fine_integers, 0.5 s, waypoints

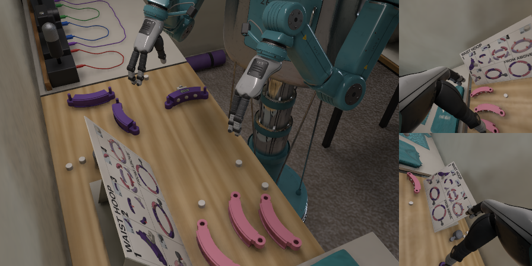R 393 -250 318, 0 0 -100, 100 0 0, 96, tips 15 -12 123, 21 106 124, 4 106 125. L 440 63 342, 0 0 -100, -100 0 0, 96, tips 15 12 123, 21 -106 124, 4 -106 125. Base. Camera 1028 304 897, -60 -38 -70, -53 85 0
39317,-24953,31756,-22209,-22215,22,9600,1501,-1200,12308,2122,10561,12426,403,10631,12533,44030,6317,34182,22211,-22216,18,9600,1516,1196,12310,2121,-10565,12424,411,-10618,12530,0,0,0

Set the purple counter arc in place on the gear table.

39336,-24887,31771,-22210,-22221,2,9600,1500,-1198,12309,2123,10560,12426,403,10630,12534,44053,6383,34170,22217,-22214,-1,9600,1516,1197,12310,2121,-10565,12424,411,-10618,12530,-194,-595,263
